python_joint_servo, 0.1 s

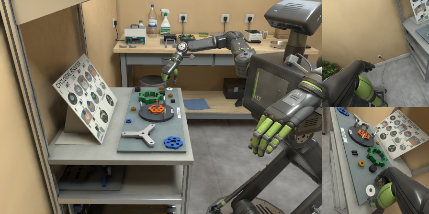R joints 73 117 -86 93 128 -55 -58, 260 -598 47, -1 0 -100, 93 36 -1, 31, tips 15 15 124, 15 79 125, 6 43 75, -10 40 66, -22 39 60. L joints 117 79 -73 129 -86 98 -130, 349 305 262, 0 0 -100, -100 -1 0, 96, tips 15 12 123, 21 -106 124, 4 -106 125, -13 -107 122, -28 -104 102. Torso joints 355. Base. Camera 781 691 618, -30 -83 -46, -94 34 1
right.servo_j([1.274, 2.048, -1.506, 1.627, 2.240, -0.964, -1.016])
right.gripper.move(0.031)
right.move_thumb(0.015, 0.015, 0.124)
right.move_index(0.015, 0.079, 0.125)
right.move_middle(0.006, 0.043, 0.075)
right.move_ring(-0.010, 0.040, 0.066)
right.move_little(-0.022, 0.039, 0.060)
left.servo_j([2.048, 1.385, -1.267, 2.247, -1.507, 1.704, -2.271])
left.gripper.move(0.096)
left.move_thumb(0.015, 0.012, 0.123)
left.move_index(0.021, -0.106, 0.124)
left.move_middle(0.004, -0.106, 0.125)
left.move_ring(-0.013, -0.107, 0.122)
left.move_little(-0.028, -0.104, 0.102)
torso.move(0.355)
base.move(0.000, 0.000, 0.000)

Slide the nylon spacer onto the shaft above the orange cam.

right.servo_j([1.279, 2.041, -1.520, 1.618, 2.244, -0.955, -1.025])
right.gripper.move(0.032)
right.move_thumb(0.015, 0.014, 0.124)
right.move_ring(-0.010, 0.040, 0.067)
right.move_little(-0.021, 0.039, 0.060)
